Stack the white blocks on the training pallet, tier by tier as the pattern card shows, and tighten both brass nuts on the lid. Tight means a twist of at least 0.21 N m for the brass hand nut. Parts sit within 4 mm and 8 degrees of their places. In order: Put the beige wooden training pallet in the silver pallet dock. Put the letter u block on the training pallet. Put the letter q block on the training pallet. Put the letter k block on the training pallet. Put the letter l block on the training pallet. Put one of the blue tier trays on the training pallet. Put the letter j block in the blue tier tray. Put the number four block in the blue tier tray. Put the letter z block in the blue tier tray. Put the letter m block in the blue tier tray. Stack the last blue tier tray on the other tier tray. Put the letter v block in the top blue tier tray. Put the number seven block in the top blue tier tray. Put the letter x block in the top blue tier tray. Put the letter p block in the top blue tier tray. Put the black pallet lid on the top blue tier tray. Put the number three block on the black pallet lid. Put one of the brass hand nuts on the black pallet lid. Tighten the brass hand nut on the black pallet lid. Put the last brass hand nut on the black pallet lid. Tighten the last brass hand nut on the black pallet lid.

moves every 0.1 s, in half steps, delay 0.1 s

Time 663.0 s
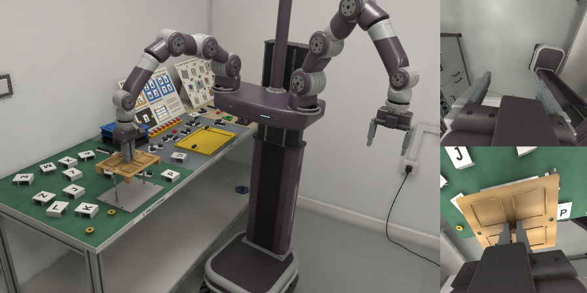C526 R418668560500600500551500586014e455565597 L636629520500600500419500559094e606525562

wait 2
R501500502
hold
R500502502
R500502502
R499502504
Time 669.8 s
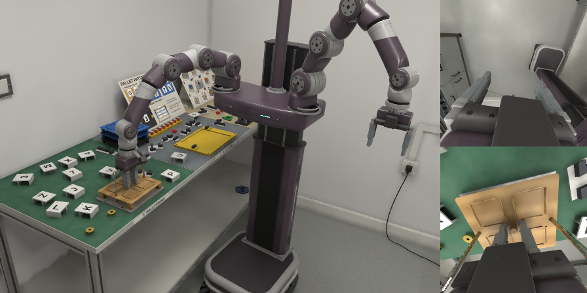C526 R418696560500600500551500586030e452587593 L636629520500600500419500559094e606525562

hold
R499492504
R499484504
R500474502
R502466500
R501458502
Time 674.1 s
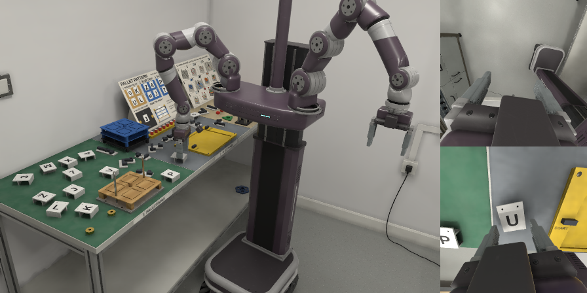C526 R461700637500600500524500597068e444575633 L636629520500600500419500559094e606525561

R498518501
R500512502
R500506502
hold
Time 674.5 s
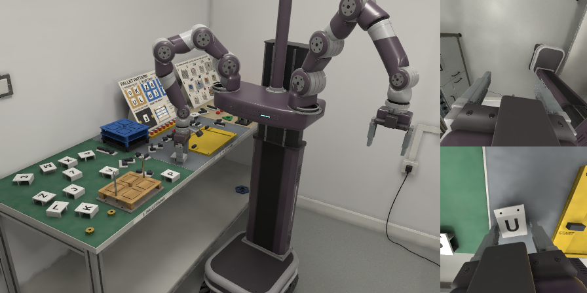C526 R461704637500600500524500597068e443580633 L636629520500600500419500559094e606525561

R500500500
R500500500500500500460
R500500500500500500460
R500498502500500500460
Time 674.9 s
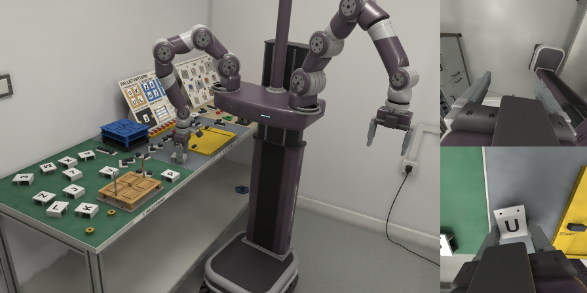C526 R461704637500600500524500597052e443580633 L636629520500600500419500559094e606525561

R500498502500500500490
R501500502500500500490
R502500500500500500490
hold
hold
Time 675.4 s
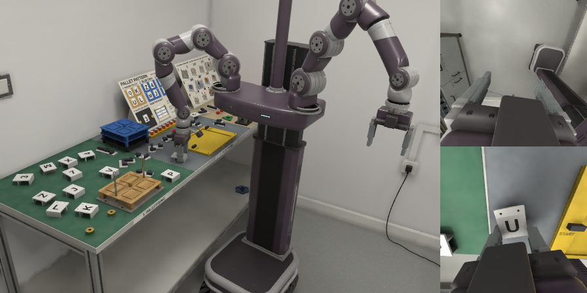C526 R461704637500600500524500597052e443580633 L636629520500600500419500559094e606525561

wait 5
R498500500
hold
hold
hold
R500498502
R500494500
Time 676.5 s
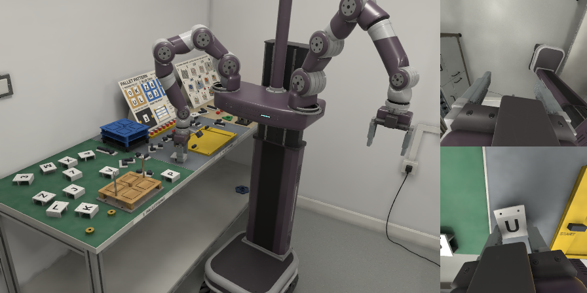C526 R461704637500600500524500597052e443580632 L636629520500600500419500559094e606525561

R500488500
R500482502
R500474502
R500466500
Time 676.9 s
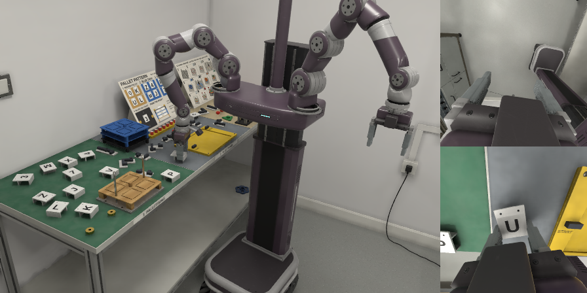C526 R461701637500600500524500597052e443578633 L636629520500600500419500559094e606525561

R500454498
R501440496
R495426486
R486420472
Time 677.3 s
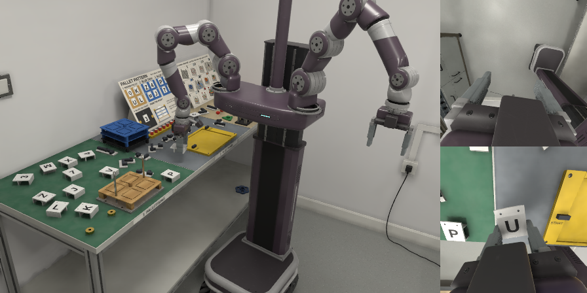C526 R461690636499600500524500597052e446567632 L636629520500600500419500559094e606525561

R479424451500502498500
R470434433500504498500
R463448418499508498500e536448455 Le500502500
R460458414498510500500
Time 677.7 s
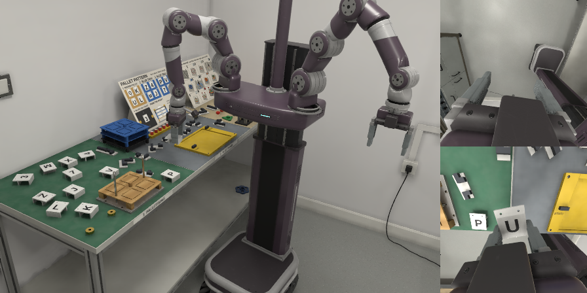C526 R455674622500600501527500596052e458547623 L636629520500600500419500559094e606525562

R458466413498510500500e516474454 Le500502500
R458472411500508500500
R458476405500508500500
R460478403498510500500
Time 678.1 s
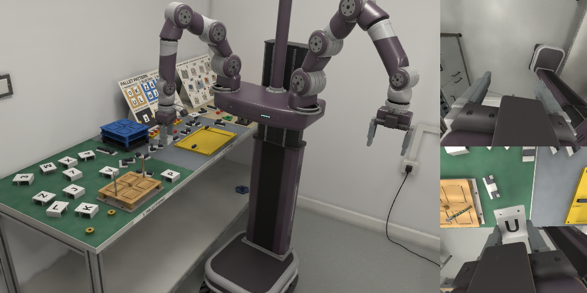C526 R447668605500600501533499595052e461543616 L636629520500600500419500559094e606525562

R462480404498510500500
R460484403498510500500
R461488401498510500500
R463492400498508501500
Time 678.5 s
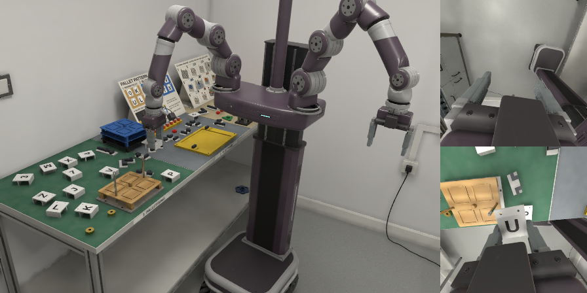C526 R438664584501600501540499592052e463545608 L636629520500600500419500559094e606525562

R465496400498508501500
R465498400498510501500
R465502402498508500500
R466508405498506500500
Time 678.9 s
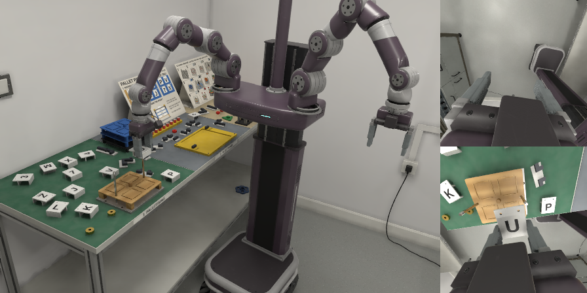C526 R431663563501600501546499589052e462553599 L636629520500600500419500559094e606525562

R472532417
R476556432
R486576459
R492582483
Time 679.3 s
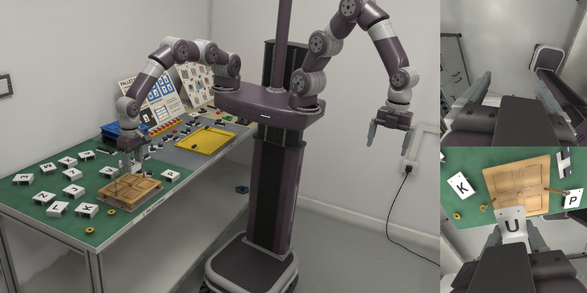C526 R425672546501600501548498588052e459570590 L636629520500600500419500559094e606525562

R497574497
R500562502
R501548504
R499536504
